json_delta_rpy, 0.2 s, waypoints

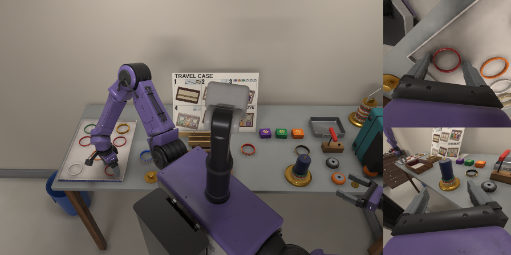R 583 -179 877, -8 97 -21, 100 8 0, 94. L -43 576 780, 0 0 -100, -4 100 0, 81. Base. Camera -271 -296 1858, 44 55 -71, 76 -65 -2

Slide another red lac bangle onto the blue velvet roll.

{"right": {"position": {"x": 0.6, "y": 0.2, "z": 0.4}, "rotation": {"roll": -0.3, "pitch": -0.1, "yaw": 0.4}}, "left": {"position": {"x": -0.3, "y": -0.1, "z": -1.3}}, "base": {"forward": 0.8, "left": 0.0, "turn_left": 0.0}}
